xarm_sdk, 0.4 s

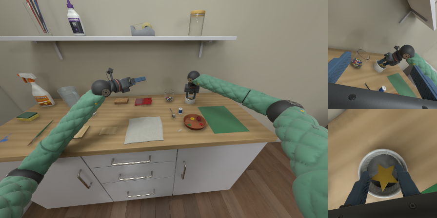R 974 -313 966, 34 -13 -93, -35 -94 0, 48. L 808 92 1176, 66 -75 -7, -65 -62 44, 110. Camera 153 -8 1408, 82 -7 -56, -9 -100 0
right.set_servo_cartesian([973.7, -312.6, 966.1, -179.9, -21.4, -20.5])
right.set_gripper_position(368)
left.set_servo_cartesian([808.3, 91.9, 1176.3, 99.4, -63.6, 33.2])
left.set_gripper_position(850)

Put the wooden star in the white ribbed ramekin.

right.set_servo_cartesian([975.2, -313.2, 948.9, -180.2, -20.3, -20.4])
right.set_gripper_position(310)
left.set_servo_cartesian([807.6, 92.2, 1176.7, 99.2, -63.6, 33.4])
